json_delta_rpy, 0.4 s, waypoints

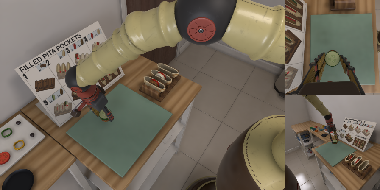R 604 355 885, 7 -21 -97, -95 -31 -1, 52. Camera 106 532 1635, 50 -38 -78, -60 -80 0

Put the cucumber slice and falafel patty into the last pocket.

{"arm": {"position": {"x": 4.0, "y": -80.6, "z": 35.3}, "rotation": {"roll": 25.7, "pitch": 5.2, "yaw": 3.4}, "grip": 0.33}}
